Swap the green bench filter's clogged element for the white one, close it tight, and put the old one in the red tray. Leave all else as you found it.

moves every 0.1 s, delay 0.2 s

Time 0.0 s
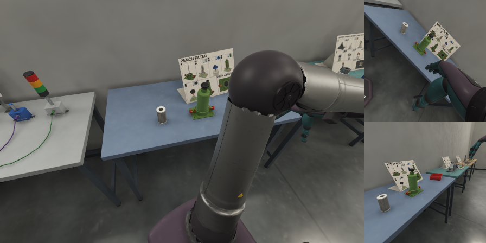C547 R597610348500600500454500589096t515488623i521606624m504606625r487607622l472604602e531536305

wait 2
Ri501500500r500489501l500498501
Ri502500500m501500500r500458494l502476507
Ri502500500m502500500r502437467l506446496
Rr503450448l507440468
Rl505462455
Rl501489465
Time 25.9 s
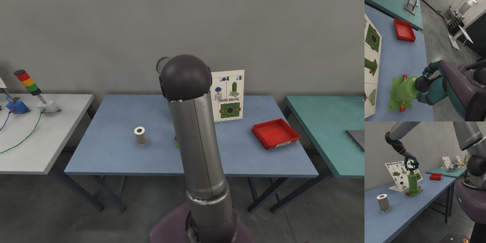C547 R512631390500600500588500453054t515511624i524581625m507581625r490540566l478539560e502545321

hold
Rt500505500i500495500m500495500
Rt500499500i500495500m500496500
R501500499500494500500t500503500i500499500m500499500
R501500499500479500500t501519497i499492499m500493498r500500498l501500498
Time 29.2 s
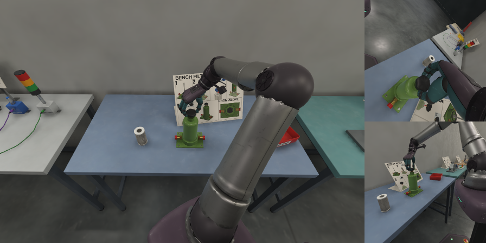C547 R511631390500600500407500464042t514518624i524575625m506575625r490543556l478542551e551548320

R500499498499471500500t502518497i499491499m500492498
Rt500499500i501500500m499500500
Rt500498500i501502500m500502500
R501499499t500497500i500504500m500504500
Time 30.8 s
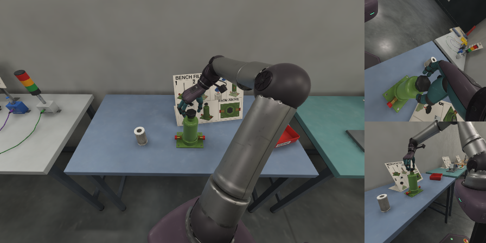C547 R511631390501600500403500477060t515509624i524584625m506584625r490540566l479539559e551550321

R501499499501570500500
R501499498501570500500
R501499498502564500500
R500499498501553500500
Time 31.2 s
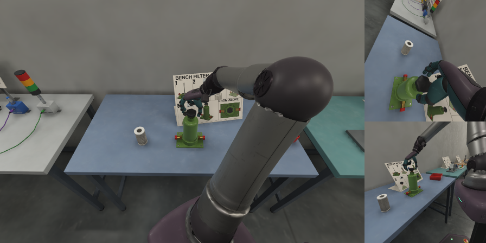C547 R511631390501600499416501554060t515509624i524584625m506584625r490540566l479539560e542538304

R500499499501543500500
R500499499501538500500
R500499499501535500500
R500498499501533500500
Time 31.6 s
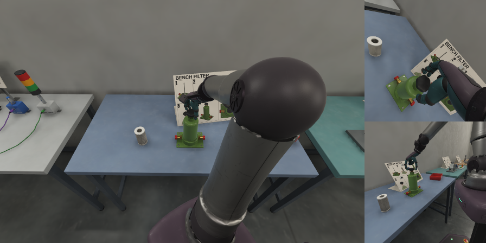C547 R512631390500600499463501593060t515509624i524584625m506584625r490540566l479539560e529533292

R500498500501532500500
R500499500500532500500e481500497
R500499500500534500500
R500499500500538499500e479501504
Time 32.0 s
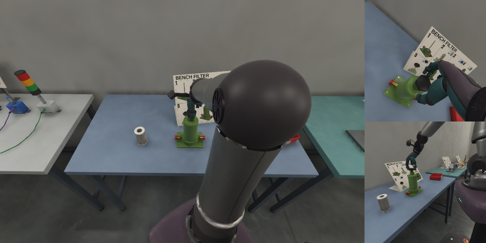C547 R512631390499600499500501600060t515509624i524584625m506584625r490540566l479539560e523532289

R501498501501542499500
R501498501501547499500
R501499501501555499500
R501500500500563499500
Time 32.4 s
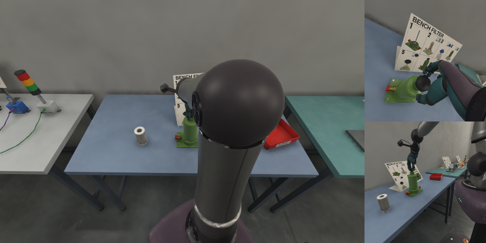C547 R512631390499600499542501591060t515509624i524584625m506584625r490540566l479539560e516532289

R500500499500568499500
R500500499500568500500t500502500i500499500
R499500498500562500500t501512500i499494500m500495500r500500499l500500499
R499501498499551500500t500503500i500498500m500499500r500500501l501500500
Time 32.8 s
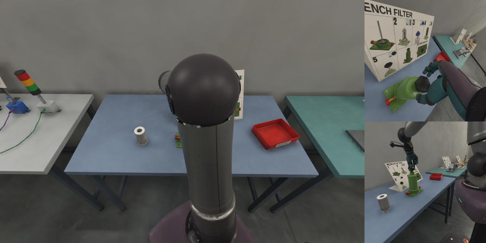C547 R512631390500600501591500541060t515509624i524584625m506584625r490540566l479539560e508535299

R499501498499532500500t501515498i499492499m500492499r500500499l500500498
Rt500497500i500501500m500499500r500500501l500500501
R501501499499505501500i500501500
Ri501503501l500500501
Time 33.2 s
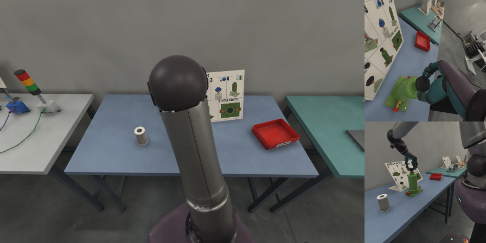C547 R512631390501600501599499489046t515518624i523578625m506579625r490540565l479539559e499541311

hold
R500500499
hold
hold
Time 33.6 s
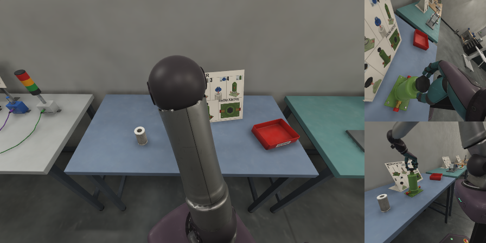C547 R512631390500600500599500487053t515512624i524581626m506580625r490540566l478539560e499541312

hold
R500499499
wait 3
R501500499500504500500
R501500499500507500500t500506500i500495499m500495500
hold
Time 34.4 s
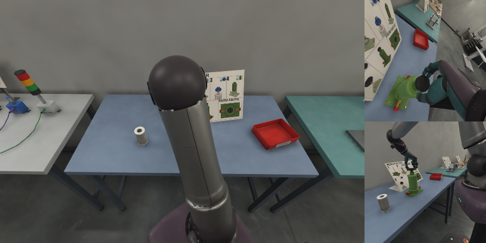C547 R511631390500600500599500487053t515512624i524581626m506580625r490540566l478539560e499541312

Ri500494500m500495500
R501499499500501500500t500504500i499500500m500501500
Rt501513498i499494499m500494498r500500498l501500499
Rt503527493i498487497m500487496r500500497l501500497
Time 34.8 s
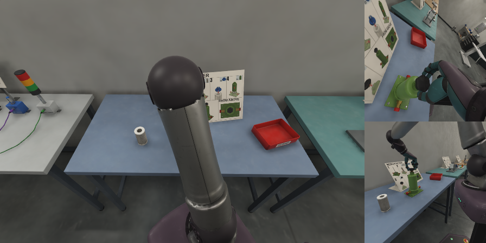C547 R511631390500600500598500481045t515517624i524578626m506577625r490540566l478539560e498542313

R501500499500498500500t504537488i498480496m500481494r500500497
R502499499500485500500r500500497l501500497
R502499500500470500500t504537487i498479495m500481494r500500497
R502499500500453500500r500500497l500500498
R501499500500443500500r500500497l500500498
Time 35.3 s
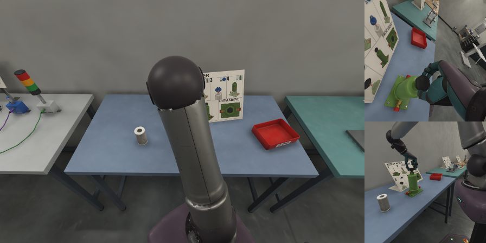C547 R512631390500600500599500484041t515519624i524576625m506575625r490540563l479539557e499542313

R501499500500436500500
R500499500500435500500i497480496r500501497l500501498
R500499500501438501500
R500499500501443501500
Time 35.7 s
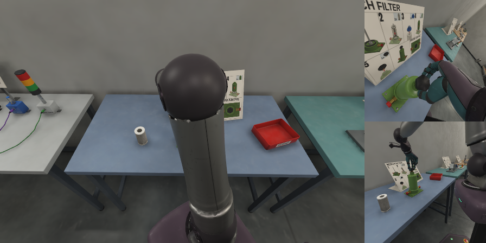C547 R512631390500600499591500542041t515519624i524576625m506575625r490540560l479539554e506536301

R499500500501450501500r500501498l500501498
R499500500501457500500
R499500500501463500500
R499500500500467500500r499502499e516499497
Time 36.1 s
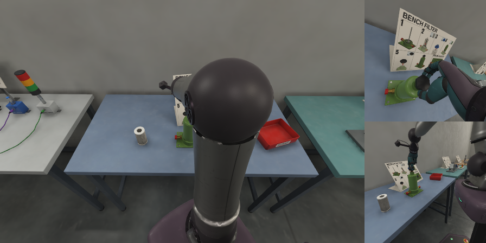C547 R512631390500600499544501590041t515519624i524576625m506575625r490541557l479541552e515532290

R499500500500468500500
R499500500500468500500e520501503
R499500499500467500500
R499500499500467500500
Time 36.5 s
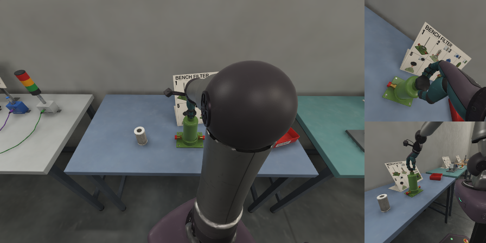C547 R512631390500600500505500600041t514519624i524576625m506575625r490543556l478541551e519532288

R499500499500465500500
R499500500500459501500
R499500499500451501500
R499500499500444501500e539512534
